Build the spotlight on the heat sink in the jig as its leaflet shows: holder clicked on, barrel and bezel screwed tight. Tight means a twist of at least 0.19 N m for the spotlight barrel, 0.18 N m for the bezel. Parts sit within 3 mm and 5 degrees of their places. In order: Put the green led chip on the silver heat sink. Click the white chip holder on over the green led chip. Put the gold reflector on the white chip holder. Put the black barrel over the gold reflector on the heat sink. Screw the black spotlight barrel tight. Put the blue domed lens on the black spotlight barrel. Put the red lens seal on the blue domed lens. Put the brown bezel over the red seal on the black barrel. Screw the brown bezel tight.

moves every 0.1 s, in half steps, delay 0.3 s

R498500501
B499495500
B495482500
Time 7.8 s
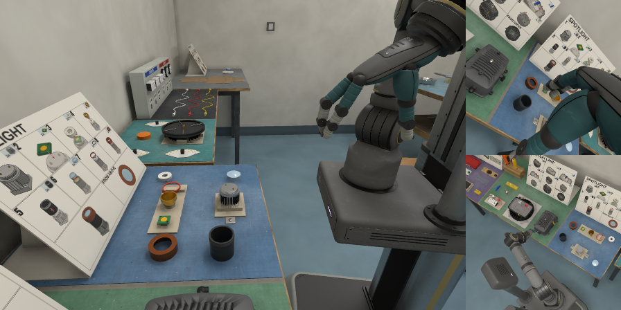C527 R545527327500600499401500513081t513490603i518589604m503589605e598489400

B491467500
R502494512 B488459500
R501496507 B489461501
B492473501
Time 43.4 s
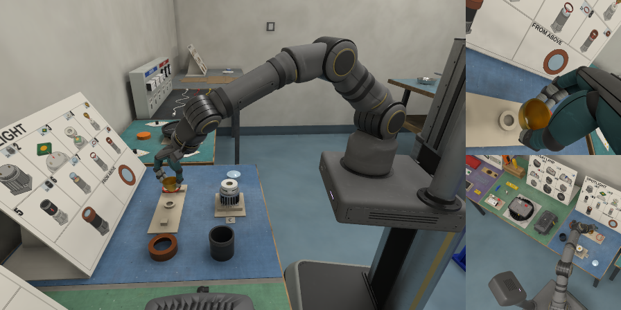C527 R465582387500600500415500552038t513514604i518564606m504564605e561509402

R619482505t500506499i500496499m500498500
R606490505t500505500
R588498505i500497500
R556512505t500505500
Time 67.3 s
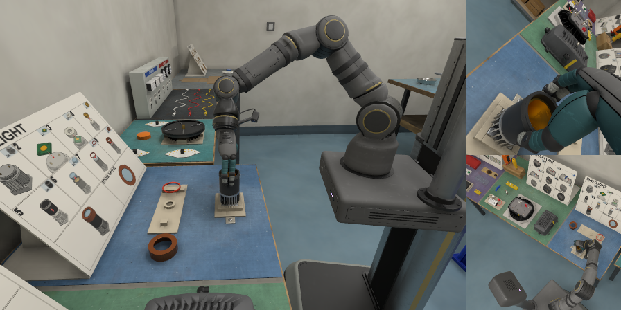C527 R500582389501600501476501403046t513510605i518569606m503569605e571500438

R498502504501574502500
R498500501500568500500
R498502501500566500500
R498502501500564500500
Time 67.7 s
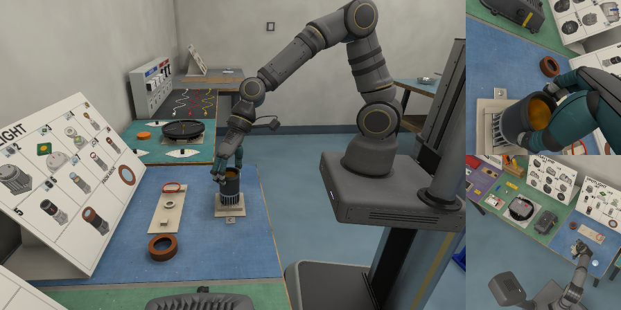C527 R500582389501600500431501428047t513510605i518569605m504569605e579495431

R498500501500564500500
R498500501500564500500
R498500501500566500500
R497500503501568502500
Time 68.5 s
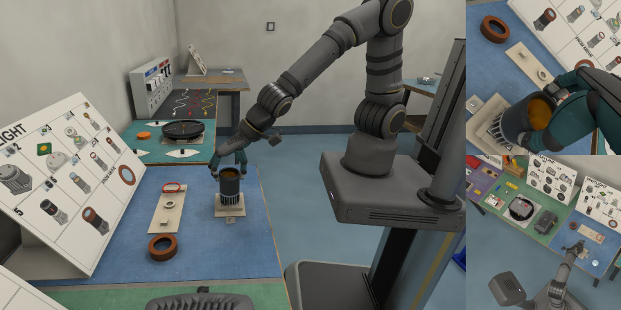C527 R500582389501600498400501500046t513510604i518569605m504569605e587492414

R498500504501612502500
R497500503500622500500
R497500503500628500500
R500502503500630500500t501511499m500497499
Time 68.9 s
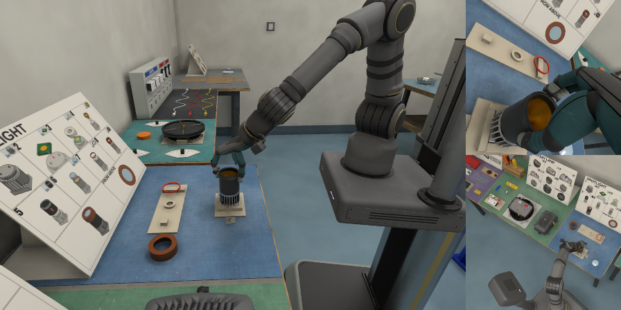C527 R500582389500600499413501549047t513509604i518569605m504569605e584494407

R500502503500630500500
R501502504500630500500
R500502503499630498500
R501502504499620498500
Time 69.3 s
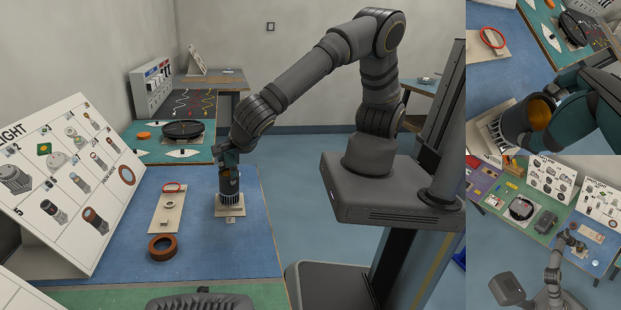C527 R499582389499600499470500596047t513509604i517568605m504569605e574502396

R500502503499582498500
hold
R501500502499512498500t503512499
hold
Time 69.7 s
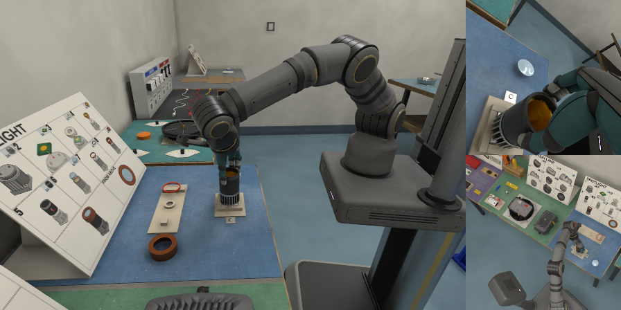C527 R499582389498600500553501585047t512509604i517568605m504569605e559518392

R500500503
Rt501509500i500495500
Rt500503500i500499500m500499500
R500500503500488500500t500499500i500501500m500501500
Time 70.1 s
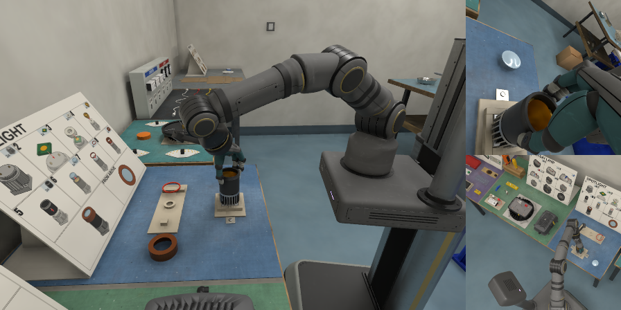C527 R499582389499600500561500579047t513509604i517568605m504569605e558519392

R500500503500450500500t500499500i500501500m500502500
R498500501500408500500t500498500i500502500m500502500
R500498500500378500500t500498500i500503500m500503500
R500498500500366500500t500494500i500507500m500506500
R502498499500364500500t500493500i500507500m500507500
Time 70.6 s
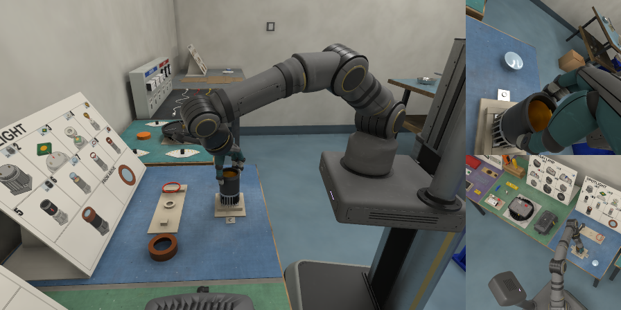C527 R499582390499600500553501585050t513507605i517570605m504570605e560517392

R502498499500364500500t500495500m500505500
R502498499500364500500t500498500i500502500
R502498499500364500500
R502498499500366500500t500501500
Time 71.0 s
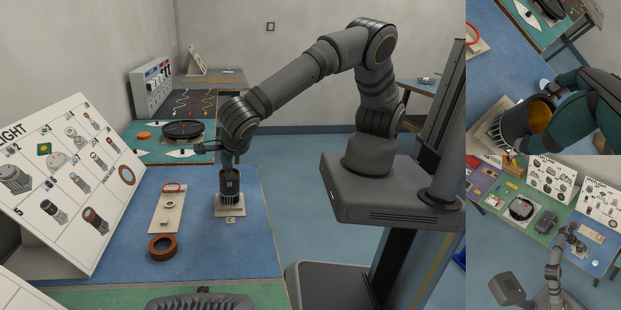C527 R499582389499600499481501598061t513502605i517576605m504575605e572504394

R504498499500372500500
R503498500498392501500
R503498500498412501500
R501500502498428501500
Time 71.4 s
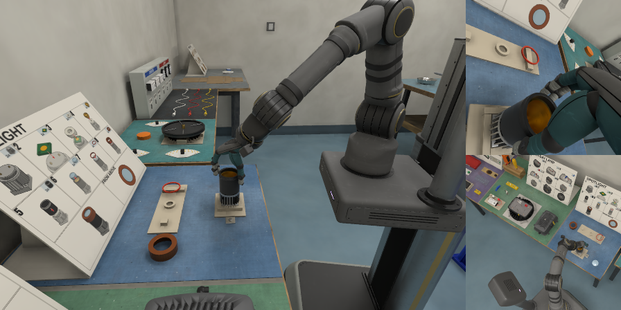C527 R499582389501600500415501552065t513500605i517578605m504578605e584494406

R500500503500434500500
R498500504500436500500
R497498503498436501500
R497498503498436501500
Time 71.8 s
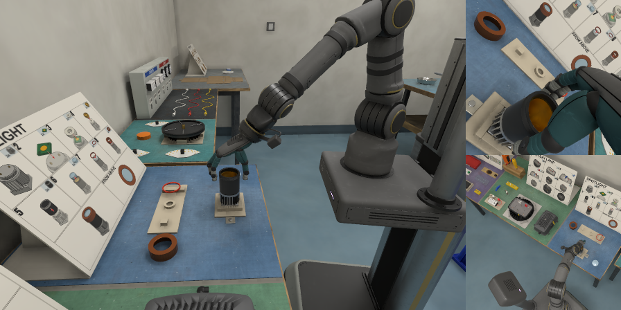C527 R500582389501600500400501490064t513501605i517578605m504578605e587491415

R498496501497434500500
R500498500499416498500
R499496498499394498500e441534583
R497496500497374500500
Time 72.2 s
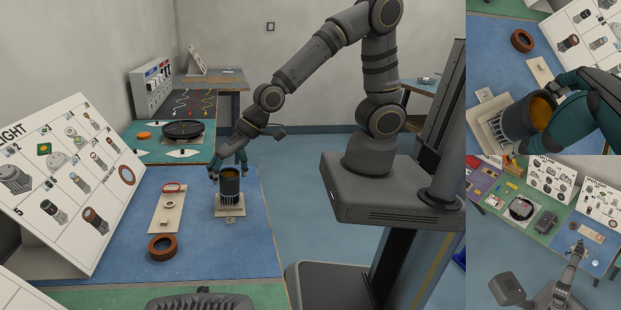C527 R500582389501600501411501454064t513501605i517578605m504578605e584492423

R497496503497366500500
R499498506497364500500
R501500504499366498500
R501502504500366497500
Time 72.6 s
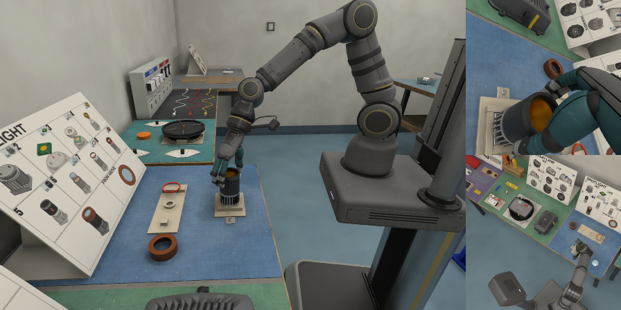C527 R500582389501600502448502415064t513501605i517578605m504578605e576497434

R499504506502366499500
R499504506502366499500
R499504506503368497500
R501504504503388497500
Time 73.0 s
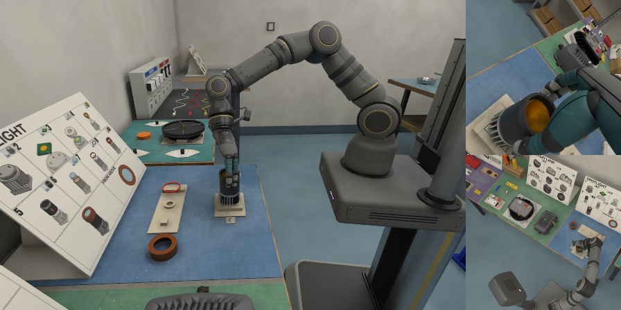C527 R500581389499600500527500404064t513501605i517578605m504578605e560510440

R501502502504418499500t500501500i500498500m500498500
R501500502503452500500t500507500i500493500m500495500
R501500502503476500500t500510500i500494500m500495500
R503500503t500504500i500495500m500495500
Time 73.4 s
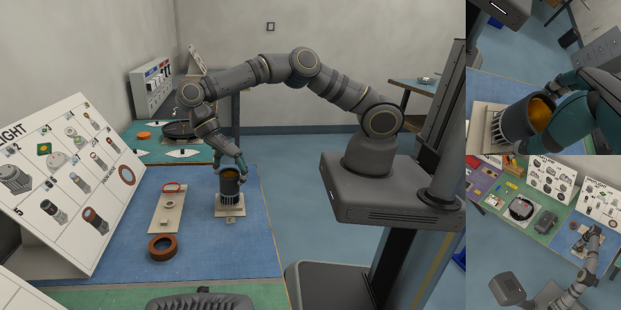C527 R499582390499600500587500450064t513501605i517578605m504578605e547525431

Rt500504500i500495500m500495500
Rt500499500i500499500m500498500
Rt500507500i500496500m500499500
Rt501520497i500489499m500496499
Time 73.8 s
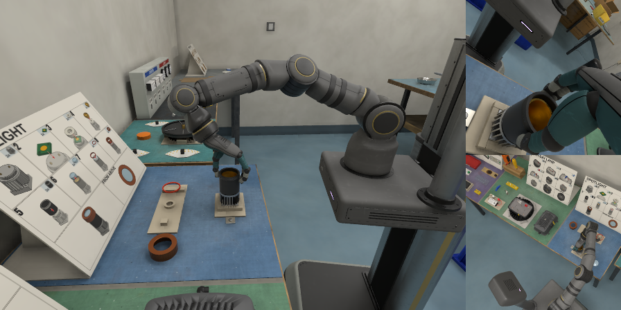C527 R500582390499600500596501471051t513508605i517572605m504573605e545527426

R500500500500504500500t502531493i500481497m500491498
R500498500500536500500
R503498500500578500500t502526494i499481497m500489498
R503498500500612500500t502520496i499485498m500492499
R503498500499626498500t502514498i499489499m500494500
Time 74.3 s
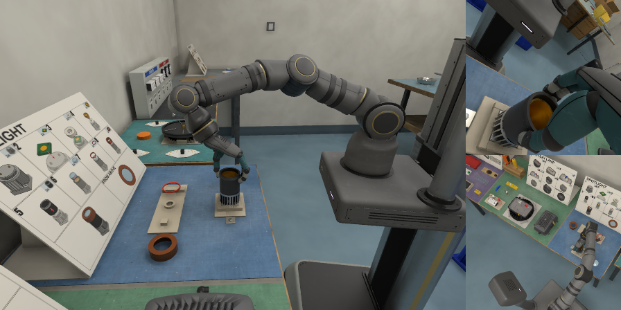C527 R500582390499600501595501470046t513511604i518569605m504570605e545527426

R500498500497630500500t502510499i500492499m500496500
R500498500498632501500t501508500i500494500m500497500
R498498501498632501500t501506500i499496500
R498498501500630500500t501506500m500498500
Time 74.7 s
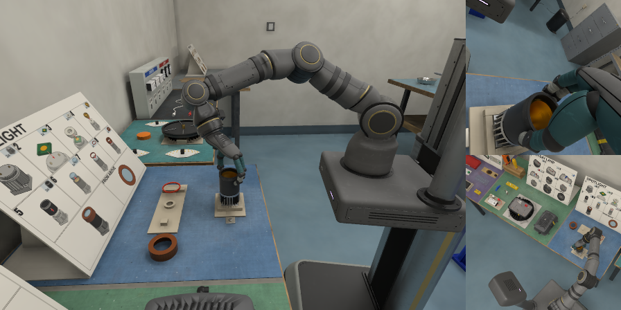C527 R500582390500600502565501424045t512511604i518568605m503569605e551519436

R498500501500624500500t501508499i499495499
R498500501500614500500t501512498i500492499m500496499
R498500501498600501500t501514498i500491499m500495499
R497498503498588501500
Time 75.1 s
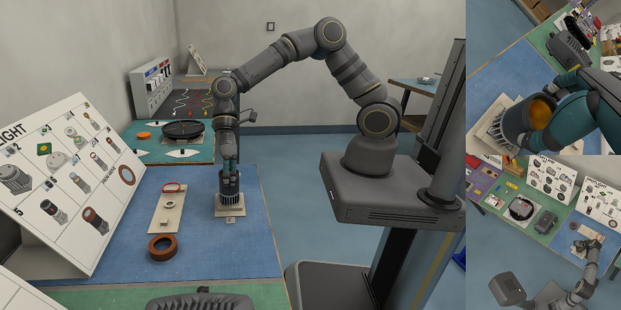C527 R500582389501600501491501400047t513509605i518569606m503569605e567504440

R498498504501576502500t501511499i499492499
R498500504501570502500t501510499i499493499m500496499
R498500501500566500500t501509499
R498500501500566500500i499494500m500497500
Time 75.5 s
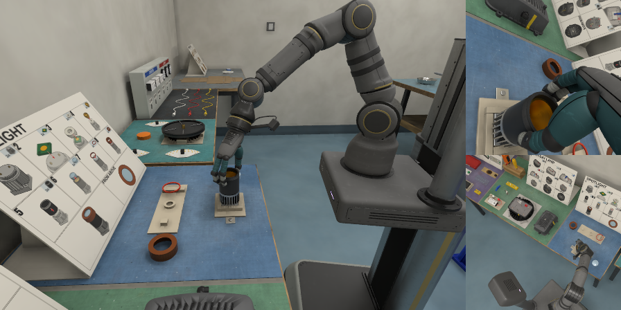C527 R500582389501600500433501425046t513510604i518568605m503569605e579495432

R498500501500564500500
R498500501500564500500
R498500501500566500500
R497498503500568500500
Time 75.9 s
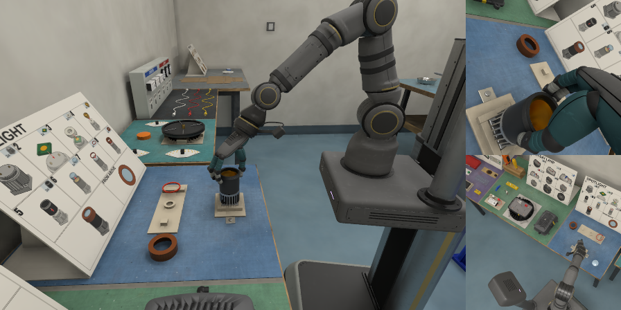C527 R500582389501600500409501459046t513510604i518568605m503569605e584492422

R498498504501570502500
R497498505501574502500
R498500504501584502500
R497500503500596500500t499509499
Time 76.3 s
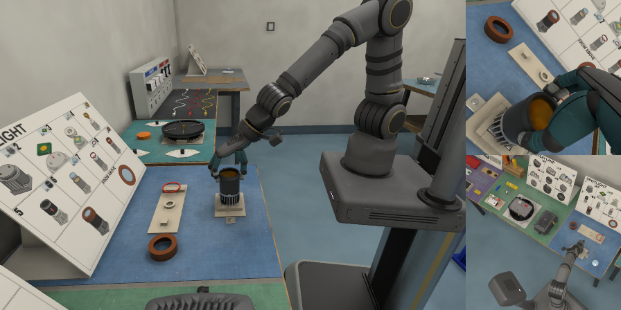C527 R500582389501600499400501497046t513510604i518569605m503569605e587492414

R497500503500610500500
R500500503500620500500
R500500503501626502500
R500500503501628502500t502508500
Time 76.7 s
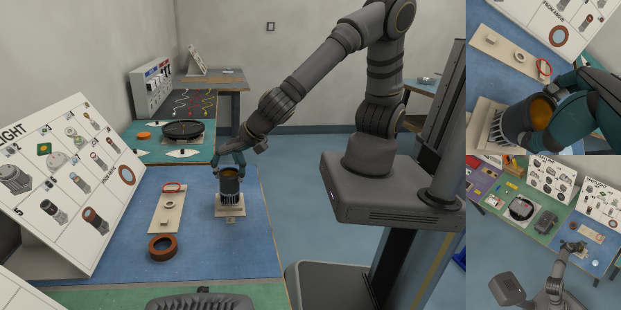C527 R500582389501600499410501544046t513510604i518569605m503569605e585494407

R500502503500630500500
R501502504500630500500
R501500504500630500500t502510499
R504500505502626499500t501511499i499494499
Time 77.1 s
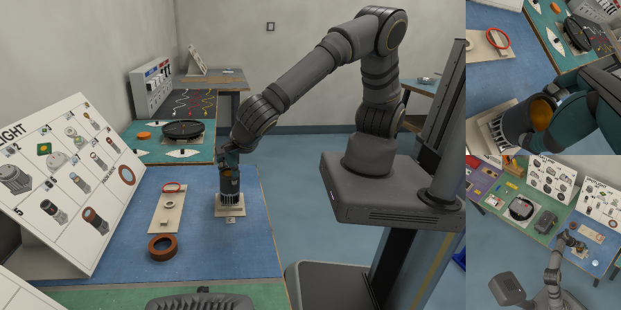C527 R499582389499600499474501597047t512509604i518568605m503569606e572505394

R503500503500594497500t501512499
Rt501511499
Rt501510499m501497499
hold
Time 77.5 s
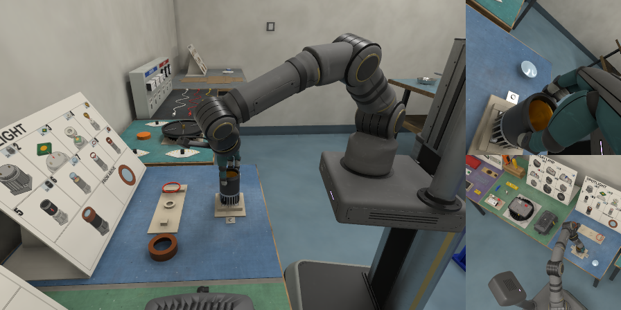C527 R499582389498600500542501591046t512509604i517568605m503569605e562515391

hold
Rt501506500i500497500m500498500
R500500503500494500500t500501500i500499500m499500500
R500500503498456501500t500499500i500501500m500501500
R501500502498414501500t500499500i500502500m500502500
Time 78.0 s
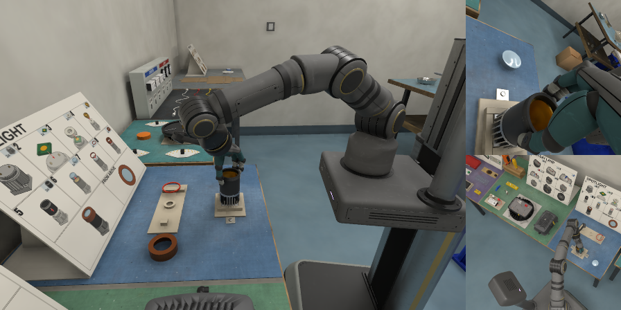C527 R499582389499600500561500580046t512509604i517568605m504569605e558519392

R501498502500384500500t500499500i500503500m500503500
R501496502500372500500t499498500i500503500m500503500
R500496500500370500500t499493500i500507500m500507500
R500496500501368502500t499493500
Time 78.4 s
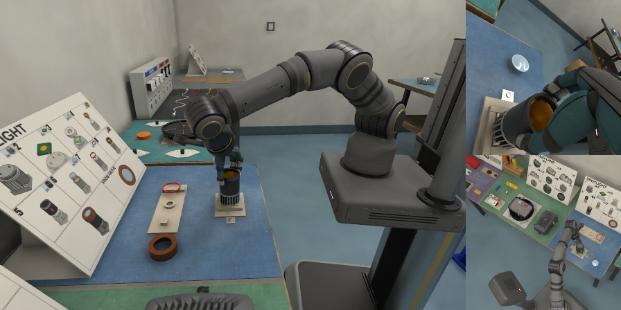C527 R499583390499600499542501591050t513507604i517569605m504570605e562515391

R502498499501370502500t500495500i500505500
R502498499500370500500t500499500
R502498499500370500500
R502498499500372500500
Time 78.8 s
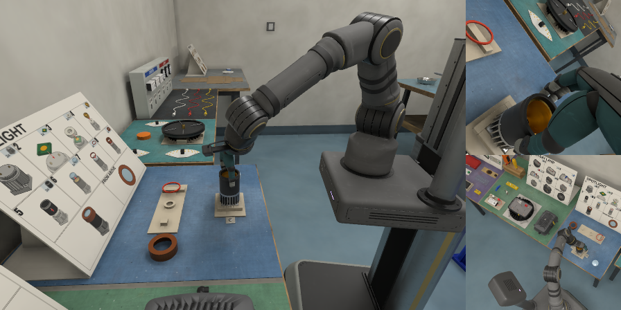C527 R499582389500600499466501594062t512502604i517576605m504576605e575502396

R502500499500388500500
R501500502498406501500
R498500501497420500500
R498498504497426500500
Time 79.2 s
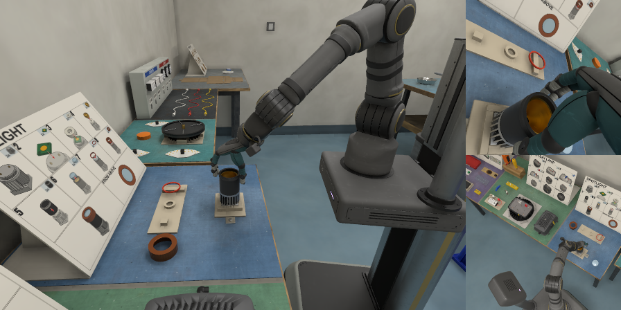C527 R500582389501600500409501542065t512500604i517578605m504578605e585494407

R498498504500432500500
R498498504498434501500
R498498501498436501500
R498498501497424500500
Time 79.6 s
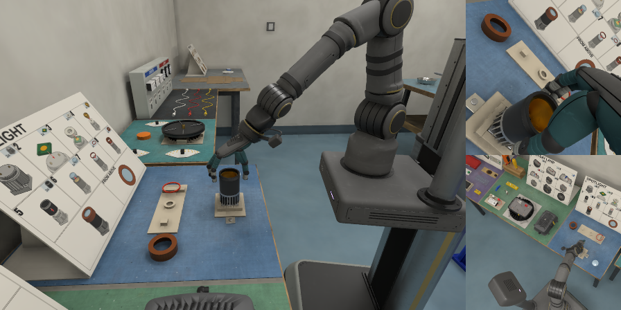C527 R500582389501600500401501489065t512500604i517578605m504578605e587492415

R499498498499406498500
R497496500497390500500
R498494501496378501500e427548584
R500496503496372498500
